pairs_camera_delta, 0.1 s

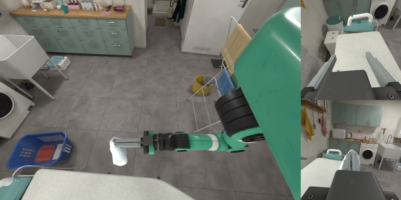R -124 169 441, -100 2 -1, -2 -83 55, 2. L -348 545 376, -84 25 48, 7 -83 55, 80. Base. Head -86 56. Camera 1699, 0 -55 -83

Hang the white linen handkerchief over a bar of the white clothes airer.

R: position x=+0 y=+0 z=+0 rotation rx=+0.0 ry=+0.0 rz=+0.0 grip=-1 | L: position x=+0 y=+0 z=+0 | base forward=-6 left=-4 turn_left=-0.3 | head pan=+0.1 tilt=+0.0
